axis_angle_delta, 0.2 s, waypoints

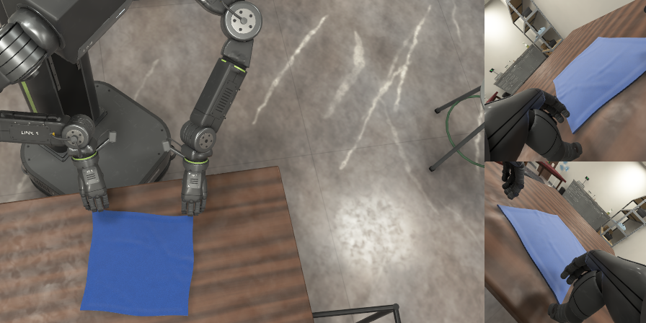R 286 -258 51, 8 -6 -99, 79 -61 10, 40, tips 13 13 104, 18 66 105, 3 65 105, -10 66 102, -23 67 92. L 473 -138 52, 6 -9 -99, -53 84 -11, 40, tips 12 -13 104, 18 -66 105, 3 -65 105, -10 -66 102, -23 -68 92. Camera 730 -595 1597, -12 38 -92, 82 56 12

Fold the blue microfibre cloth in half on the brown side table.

right position: 0.1 -0.3 -0.1; rotation: 0.04 0.04 -1.00 0.8; gripper: 4.0; thumb: 0.0 0.0 0.0; index: 0.0 0.0 0.0; middle: 0.0 0.0 0.0; ring: 0.0 0.0 0.0; little: 0.0 0.1 0.0
left position: 0.1 -0.3 -0.1; gripper: 4.0; thumb: 0.0 0.0 0.0; index: 0.0 -0.1 0.0; middle: 0.0 0.0 0.0; ring: 0.0 0.0 0.0; little: 0.0 0.0 0.0
